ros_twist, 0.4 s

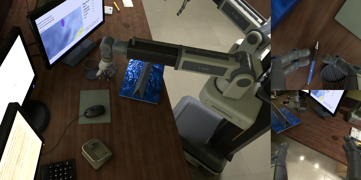R 602 -146 235, 39 75 -54, 92 -33 20, 126, tips 0 -75 146, 12 74 147, -12 74 147. L 636 448 16, 4 1 -100, 28 96 2, 25, tips 0 21 129, 12 -20 130, -12 -20 131. Camera 110 1001 919, 30 -52 -80, -79 -60 10

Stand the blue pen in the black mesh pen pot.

right_twist: {linear: {x: 0.000, y: 0.000, z: 0.000}, angular: {x: 0.00, y: 0.00, z: 0.00}}
right_gripper: {position: 0.126}
right_thumb: {thumb_x: 0.000, thumb_y: 0.000, thumb_z: 0.000}
right_index: {index_x: 0.000, index_y: 0.000, index_z: 0.000}
right_middle: {middle_x: 0.000, middle_y: 0.000, middle_z: 0.000}
left_twist: {linear: {x: 0.000, y: -0.001, z: -0.027}, angular: {x: 0.00, y: 0.00, z: 0.00}}
left_gripper: {position: 0.021}
left_thumb: {thumb_x: 0.000, thumb_y: -0.005, thumb_z: -0.002}
left_index: {index_x: 0.000, index_y: 0.008, index_z: -0.003}
left_middle: {middle_x: 0.000, middle_y: 0.005, middle_z: -0.003}
